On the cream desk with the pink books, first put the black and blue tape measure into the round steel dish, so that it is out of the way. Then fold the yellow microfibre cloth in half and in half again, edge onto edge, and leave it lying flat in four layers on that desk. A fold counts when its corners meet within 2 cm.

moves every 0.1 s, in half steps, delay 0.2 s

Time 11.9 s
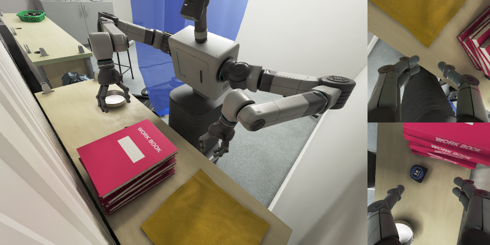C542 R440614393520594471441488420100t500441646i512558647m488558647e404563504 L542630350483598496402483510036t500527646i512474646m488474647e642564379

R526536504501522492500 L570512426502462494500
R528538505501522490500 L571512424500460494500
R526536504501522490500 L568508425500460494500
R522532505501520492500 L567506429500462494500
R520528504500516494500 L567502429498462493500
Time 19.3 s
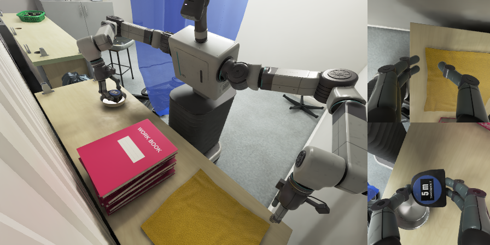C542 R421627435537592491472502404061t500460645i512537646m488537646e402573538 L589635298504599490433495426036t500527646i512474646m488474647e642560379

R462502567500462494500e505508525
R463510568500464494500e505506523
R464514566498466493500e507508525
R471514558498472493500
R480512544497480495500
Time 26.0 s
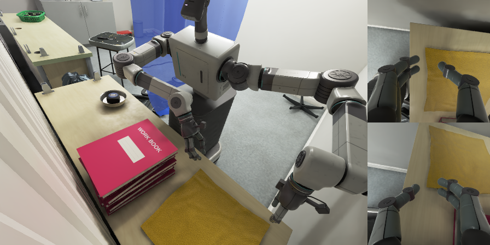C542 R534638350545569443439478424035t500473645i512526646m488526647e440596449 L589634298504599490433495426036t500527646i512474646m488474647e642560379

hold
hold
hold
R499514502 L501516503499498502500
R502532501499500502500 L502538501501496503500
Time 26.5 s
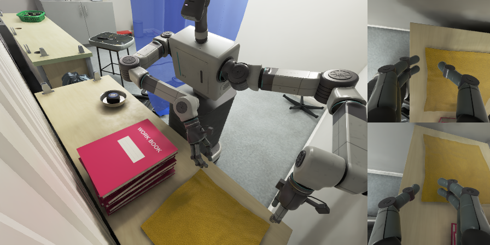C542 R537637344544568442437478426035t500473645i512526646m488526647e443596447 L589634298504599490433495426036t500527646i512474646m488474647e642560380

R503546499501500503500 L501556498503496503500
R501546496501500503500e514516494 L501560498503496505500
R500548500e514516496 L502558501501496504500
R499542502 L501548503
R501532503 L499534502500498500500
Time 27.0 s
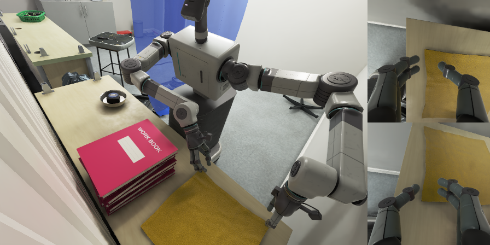C542 R538647343543570443437477425035t500473645i512526646m488526647e446601447 L589647297501600492435495424036t500527646i512474646m488474647e641563377

R501526503 L501526503
R499520502 L499518502
R499516504 L499516504
R499512504
R497512501501500503500t500498501 L499508502
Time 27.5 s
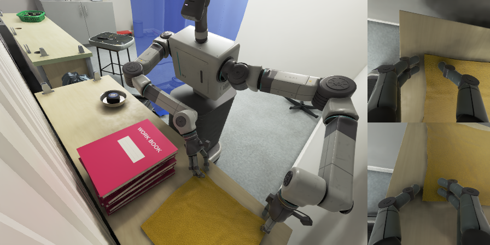C542 R538654343544569442437477425034t500474645i512526646m488526647e447605448 L589655297501600493436495423036t500527645i512474646m488474646e640565375

Rt500496501
Rt500495502 Lm500499502
Rt500494502 L499506502t500499500m500499502
R496506501502502501500 L499504502
R497504501502504501500t500498502i500498500m500498500 L499502502t500497500i500502500m500500501
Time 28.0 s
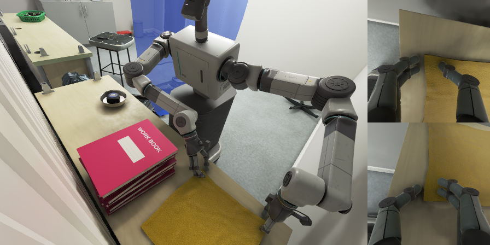C542 R538655344544569443438478425033t500476644i512526646m488526647e447605447 L590655297501600493436495423036t500527645i512474646m488475646e640565375

Rt500501500m500497499
R499504502499498504500t500507499i500494499m500493499 Lt500492498i500506499m500505499
R497504501496496507500t500515495i500488496m500488496 Lt500483494i500512496m500513497
R496504501496494507500t500516494i500487496m500487496 Lt500482493i500514496m500516496
R499500502496494507500t500519492i500484495m500483495 Lt500479490i500517494m500519494
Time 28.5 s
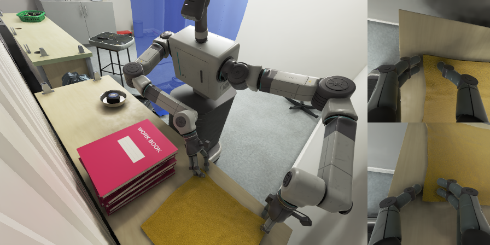C542 R538655344544569443437478425026t500479644i512522646m488522646e447605447 L590655297501600493436495423028t500522645i512477646m488475645e640565375

R501498504496494507500t500516494i500486496m500483495 Lt500483492i500516495m500516495
R502498507496492507500i500488496m500485495 L501494504t500487495i500514496m500512497
R502500507496490507500t500508497i500491497m500488496 Lm500511497
R501500504493490508500t500509496i500489496m500488496e502484494 L499496502t500486494i500514495m500512496
R501500504493488510500t500490508i500506505m500509505 Lt500485493i500515494m500513495
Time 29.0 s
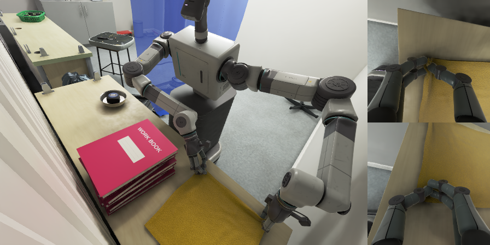C542 R538655343543570443443471423000t500500637i512505641m488506642e447603447 L589656297501600493436495423000t500506639i512490643m488491643e640565375

R501500504492486512500t500490508i500504505 Lt500484492m500514494
R501500504492484512500t500493507i500502504 Li500516493
R501500504492486512500t500499503i500498501 Lt500484491m500515493
R501502504493488510500t500502501i500495500 L501498503t500483491i500517492
R501502503496492507500t500503501i500495500
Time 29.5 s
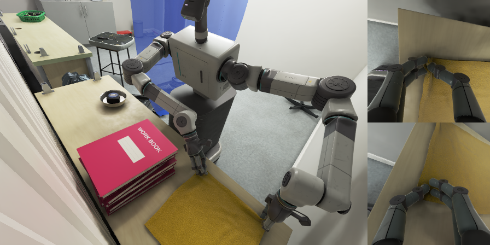C542 R538655344543570443456461419000t500494644i512509647m488512646e446599446 L589656297501600493436495423000t500506641i512490645m488491644e640565375

R499498502t500503501i500495500 L501496503
R499482502i500494500 L499480502
R499466504t500508496i500491496m500492498 L499464504m500516493
R497450503t500519488i500482490m500483493 L496450505e504500506
R496444507t500527482i500476486m500477490 L496444507i500518492e506504506
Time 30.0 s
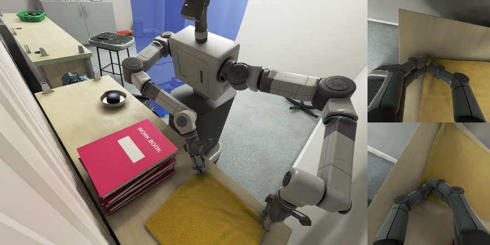C542 R538654344543570443461457418000t500497646i512505648m488515647e446597446 L589654297501600493436495423000t500505641i512490645m488491644e640564376

R493434508t500524484 L494434506t500483490e501496503
R491442508t500521485i500479488m500485493 L494440506e500496500
R494464504t500512491i500487492m500491496 L494464504t500482490
R499490504t500511492i500488493 Lm500516493
Rt500514490i500485491m500489495
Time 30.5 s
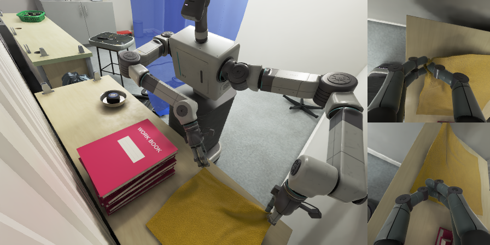C542 R536640345543570443461457418000t500503643i512501646m488506644e443589447 L588640298501600492436495423000t500506641i512490645m488491644e642562378

Rt500516489i500484491m500488494 Li500518491m500517492
Rt500510493i500489494m500493497 Li500519491
Rt500505496i500494497m500497499 Lt500481489
R503500505501502498500t500500498i500499498m500501500
R505506504504506495500t500485501i500513501m500512502
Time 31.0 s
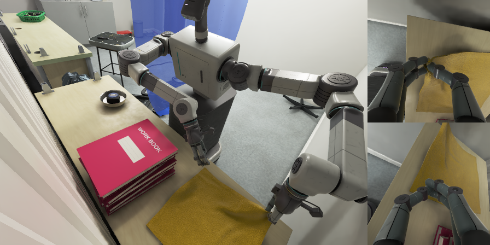C542 R536640345543570443461457418000t500501642i512501645m488506644e443589447 L588640298501600493436495423000t500506642i512490645m488492645e641563378

R507510504507510492500t500478502i500520501m500521502
R509512505507514490500t500473503i500526502m500521502
R510514507508516488500t500480502i500519501
R510516507509516486500
R511516506509516486500m500502500
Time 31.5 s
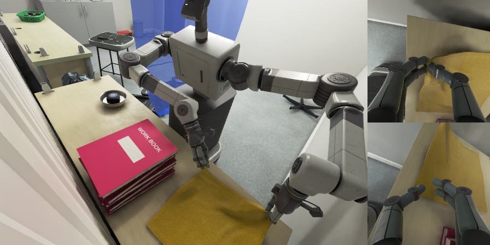C542 R538643345543570443452464420030t500477644i512522647m488525646e444594447 L588640298501600493436495423000t500505642i512490645m488492645e641563378

R513518506509516486500i500501500
R511516506508514488500
R508514507507514490500t500501500
R508514507505512491500i500499499m500499500
R508514507505510491500
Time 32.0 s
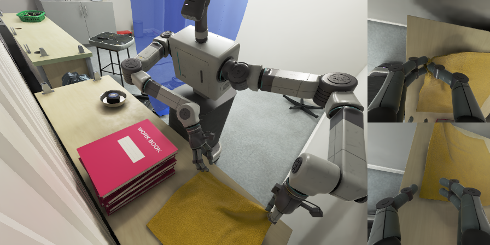C542 R541647346543569443439476424042t500470645i512529647m488529646e446600447 L588640298501600493436495423000t500505642i512490645m488492645e641563378

R505512504i500499500e507510498
R503512503501504496500e507504498
R501512503501502498500e506506500
R501510504
R499510504
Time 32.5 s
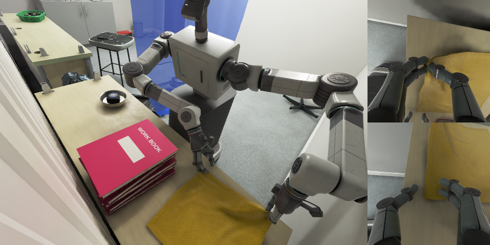C542 R542652347543569442432483429040t500471645i512528647m488528646e447605448 L588640298501600493436495423000t500505642i512490645m488492645e641562378

R499512502
R499508502
hold
R494498511503498503500t500500501 L498496520500498500500
R485498520506494506500 L497496543500494500500
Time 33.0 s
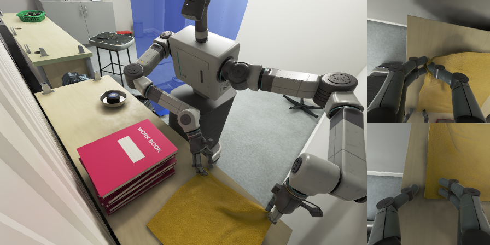C542 R542654347543569442432483429040t500471645i512528647m488528646e448606448 L588640298501600493436495423000t500505642i512490645m488492645e641563378

R474498529510490509500 L496496560499490502500
R470498534513488511500 L493496567499488502500
R470498534517488514500e484456497 L493498569500488500500
R471498533516488516500t500498500e489454494 L493498569500488500500
R471498533517488518500 L493498569501488503500
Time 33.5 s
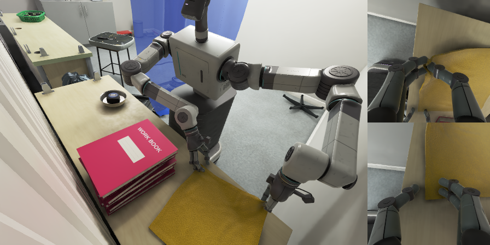C542 R537654353543576451438485423039t500472645i512528647m488528646e443599448 L586640310501600492442494419000t500505642i512490645m488492645e644556386

R470498534519488521500 L492498571501488503500
R472498535519486521500t500497501 L494498572500488500500
R474498534517486520500 L493498567500488500500
R473498533518488523500 L493498569499488502500e509486532
R473500533518488523500 L493498569501488503500e509488532
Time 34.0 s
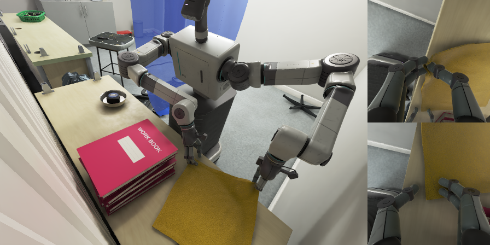C542 R530654361534588467449488415039t500472645i512528647m488528646e442590448 L585641327501600492451494413000t500505642i512491645m488491645e647549396

R474500534517488524500 L494496570502490501500e506486533
R473500533519486525500 L494498572502488501500e502484532
R476500528515488524500 L493498561499490502500
R480500523513490519500t500497501 L495498549499492502500
R488500517506494513500t500498500 L498498533500494500500
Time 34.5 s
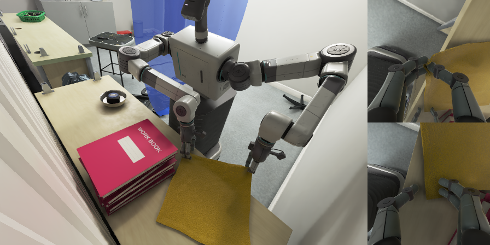C542 R522655369518597485461493408040t500471646i512528647m488528646e445583445 L583641344501600492460494409000t500505642i512491645m488491645e648544406

hold
R499498504501500503500 L499496504
hold
Rm500499501
Rt500501500
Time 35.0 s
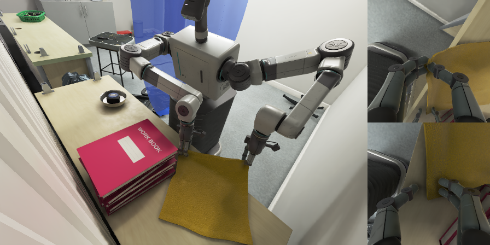C542 R520655372511599490465495407041t500470646i512528647m488528646e446582445 L582641349501600492463493407000t500505642i512491645m488491645e648543408

hold
hold
R501502503495500503500t500501500
R501502504492500504500t500503500i500497500m500496500
R501502504t500505500i500495500m500493500
Rt500505500i500495500m500493499
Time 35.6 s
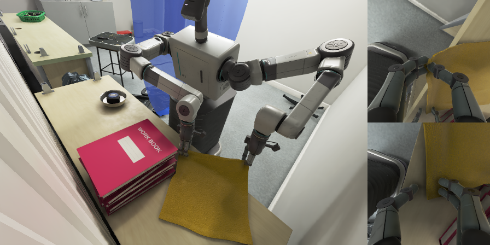C542 R520655372510599488465492407040t500471645i512528647m488527647e446582445 L582641349501600492463493407000t500505642i512491645m488491645e648543408

Rt500505500i500495500m500493499
Rt500505500i500495500m500494499
Rt500505500i500495500m500495500
Rt500505500i500495500m500495500
Rt500505500i500495500m500495500
